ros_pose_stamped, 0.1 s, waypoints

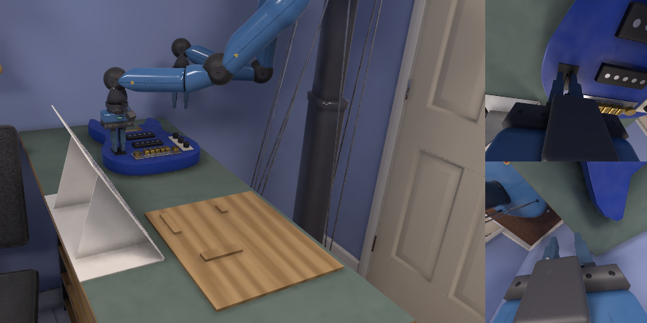R 393 -241 109, 0 0 -100, 98 -19 0, 33. L 617 95 65, 0 0 -100, -94 -34 0, 14. Base. Camera 530 1550 652, -20 -90 -40, -98 19 7
right_pose: {position: {x: 0.3931, y: -0.2408, z: 0.1085}, orientation: {x: -0.770, y: -0.638, z: 0.001, w: 0.001}}
right_gripper: {position: 0.0333}
left_pose: {position: {x: 0.6166, y: 0.0951, z: 0.0655}, orientation: {x: 0.818, y: -0.576, z: 0.000, w: 0.000}}
left_gripper: {position: 0.0138}
base: {forward: 0.0000, left: 0.0000, turn_left: 0.000}

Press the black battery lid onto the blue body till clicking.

right_pose: {position: {x: 0.3937, y: -0.2409, z: 0.1084}, orientation: {x: -0.770, y: -0.637, z: -0.003, w: 0.001}}
left_pose: {position: {x: 0.6159, y: 0.0954, z: 0.0660}, orientation: {x: 0.817, y: -0.576, z: 0.001, w: -0.001}}
base: {forward: 0.0001, left: 0.0007, turn_left: 0.001}
